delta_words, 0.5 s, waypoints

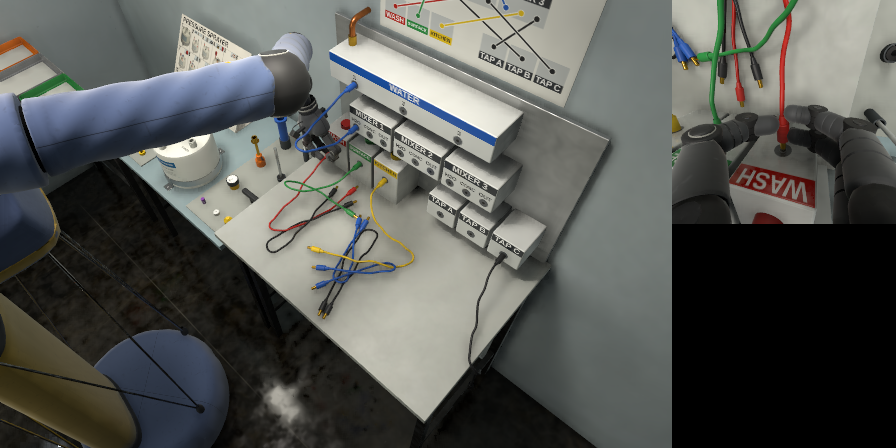R -94 1081 1071, 23 96 -13, -64 25 72, 7, tips 0 -17 159, 15 9 161, -15 15 161. Base. Camera 1961, -5 80 60, 100 6 0

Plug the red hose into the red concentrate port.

R right 5 down 1 away 4 tipright 1 close 7t500506497i500494497m500494497 B500500500
